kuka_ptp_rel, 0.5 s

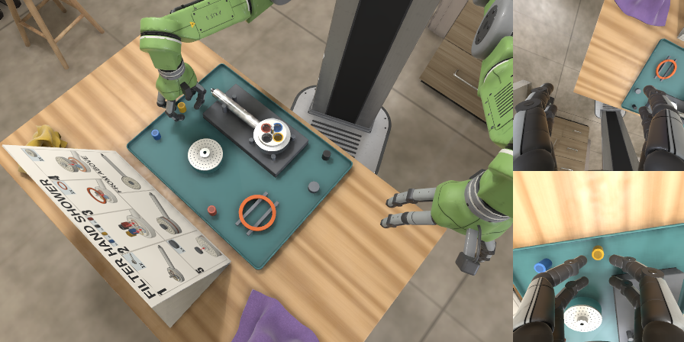R joints 29 -12 57 57 135 127 -45, 447 -396 48, 0 0 -100, -88 47 0, 32, tips 18 -24 147, 18 24 147, -18 24 146, -18 -24 147. L joints -1 35 57 26 107 162 -162, 632 188 294, 0 0 -100, 0 -100 0, 126, tips 18 74 147, 18 -74 147, -18 -74 147, -18 74 147. Torso joints 807. Base. Camera 869 -19 887, -35 -15 -92, -37 93 -1

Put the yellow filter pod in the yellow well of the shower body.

R: PTP_REL {A1 0.48, A2 0.95, A3 -2.90, A4 -0.18, A5 2.06, A6 -3.41, A7 1.58}
R: GRIP(14.4)
R: SET_thumb({thumb_x 0.0, thumb_y 10.5, thumb_z 0.0})
R: SET_index({index_x 0.0, index_y -9.5, index_z 0.1})
R: SET_middle({middle_x 0.0, middle_y -9.7, middle_z 0.1})
R: SET_ring({ring_x 0.0, ring_y 9.9, ring_z -0.1})
L: PTP_REL {A1 0.01, A2 -0.05, A3 0.06, A4 0.00, A5 0.00, A6 0.01, A7 -0.02}
